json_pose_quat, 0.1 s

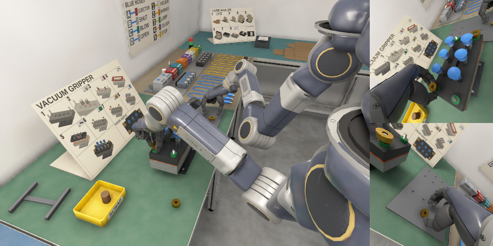R 430 -461 853, 0 0 -100, 99 11 0, 37, tips 15 21 124, 24 73 125, 6 72 125, -10 41 66, -21 39 59. L 500 -74 936, 1 0 -100, -83 56 0, 18, tips 15 -30 124, 23 -64 126, 6 -62 125, -10 -41 57, -21 -41 52. Base. Camera 194 401 1411, 32 -75 -57, -92 -40 0
{"right": {"position": [0.430, -0.461, 0.853], "rotation": [0.002, 0.669, 0.743, 0.001], "gripper": 0.037, "thumb": [0.015, 0.021, 0.124], "index": [0.024, 0.073, 0.125], "middle": [0.006, 0.072, 0.125], "ring": [-0.010, 0.041, 0.066], "little": [-0.021, 0.039, 0.059]}, "left": {"position": [0.500, -0.074, 0.936], "rotation": [0.003, -0.467, 0.884, 0.000], "gripper": 0.018, "thumb": [0.015, -0.030, 0.124], "index": [0.023, -0.064, 0.126], "middle": [0.006, -0.062, 0.125], "ring": [-0.010, -0.041, 0.057], "little": [-0.021, -0.041, 0.052]}, "base": [0.000, 0.000, 0.000]}

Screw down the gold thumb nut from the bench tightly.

{"right": {"thumb": [0.015, 0.021, 0.125], "middle": [0.006, 0.073, 0.125]}, "left": {"position": [0.499, -0.076, 0.935], "rotation": [0.001, -0.424, 0.906, 0.001], "gripper": 0.003, "thumb": [0.017, -0.049, 0.118], "index": [0.022, -0.053, 0.122], "middle": [0.006, -0.055, 0.122], "ring": [-0.011, -0.042, 0.056], "little": [-0.021, -0.041, 0.051]}}
